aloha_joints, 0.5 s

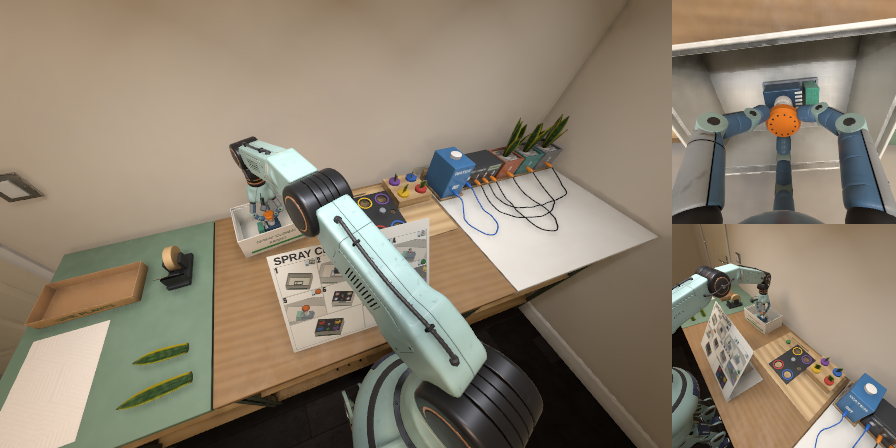R joints -21 64 40 -2 72 -40, 651 247 99, 0 0 -100, 48 88 0, 33, tips 0 -26 145, 21 12 145, -21 12 145. Torso joints 322. Base. Head -18 50. Camera 41 186 709, 61 -20 -77, -31 -95 0
[-0.363, 1.116, 0.696, -0.027, 1.265, -0.696, 0.24, 0.000, -0.026, 0.145, 0.021, 0.012, 0.145, -0.021, 0.012, 0.145, 0.322, 0.000, 0.000, 0.000, -0.316, 0.873]

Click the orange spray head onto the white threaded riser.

[-0.362, 1.131, 0.697, -0.028, 1.249, -0.696, 0.13, 0.000, -0.009, 0.138, 0.001, -0.001, 0.133, 0.000, 0.000, 0.134, 0.322, 0.000, 0.000, 0.000, -0.313, 0.872]
